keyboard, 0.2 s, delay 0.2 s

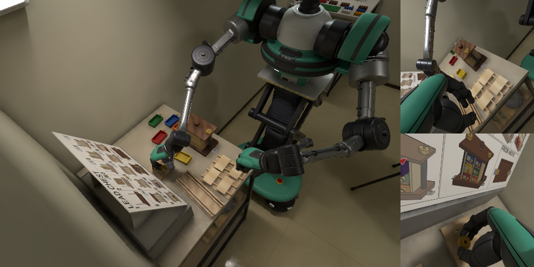R -241 826 491, -1 100 0, -99 0 14, 18, tips 15 29 124, 24 62 125, 6 63 125, -10 43 56, -22 41 51. L 106 653 356, -7 100 -5, 58 0 -81, 13, tips 15 -33 124, 24 -61 125, 7 -61 125, -10 -40 66, -21 -39 60. Base. Camera 1672, -7 78 63, 100 9 0

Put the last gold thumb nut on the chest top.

R> d5 r12 w12 q3 x15 thumb 1 1 -1 index 0 -2 -1 middle -1 -1 -1
